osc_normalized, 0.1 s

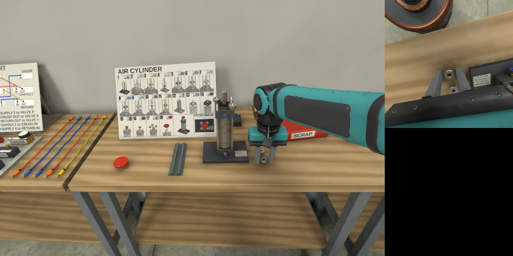R 494 28 22, 0 1 -100, 25 97 1, 32. Base. Camera -18 317 539, 83 -10 -56, -17 -98 -9

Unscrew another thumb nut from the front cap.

[-0.002, 0.006, 0.125, 0.000, 0.000, 0.000, 0.42, 0.000, 0.000, 0.000]
